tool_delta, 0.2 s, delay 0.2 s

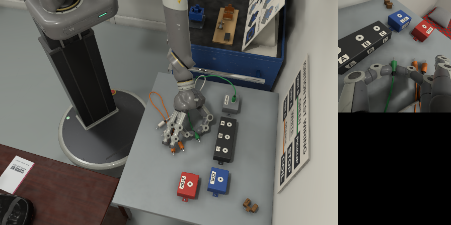R 80 957 537, 19 70 -69, -89 -17 -41, 7, tips 0 -18 158, 30 110 169, 0 12 160, -30 111 168. Base. Camera 976, -2 83 55, 100 2 0

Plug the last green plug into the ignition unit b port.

R523506477500500500493t500508495i500493504m500488493r500487507 B500500500
